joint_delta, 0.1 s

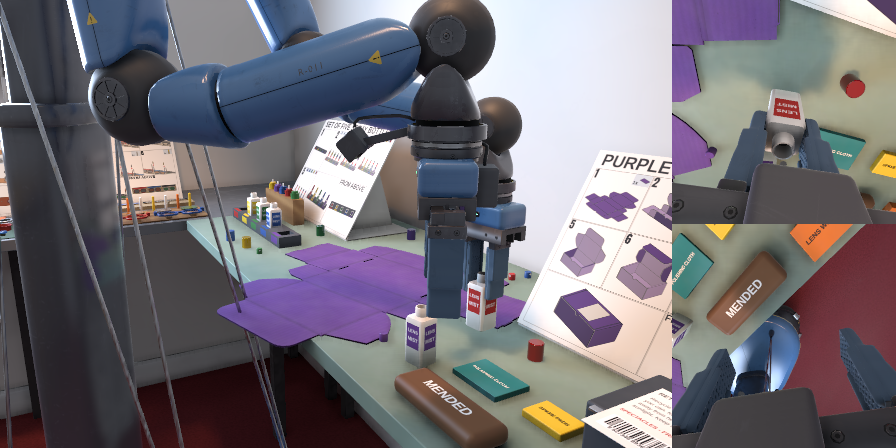R joints 9 1 104 0 -106 -9, 437 -270 181, 0 0 -100, 0 -100 0, 94. L joints -28 24 57 0 -80 69, 511 -19 90, 0 -1 -100, 65 -76 0, 31. Torso joints 793. Base. Camera 404 -786 366, -13 96 -24, 99 13 -1

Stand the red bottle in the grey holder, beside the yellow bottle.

R500501499500500500500 L500491551500455500469 B500500500
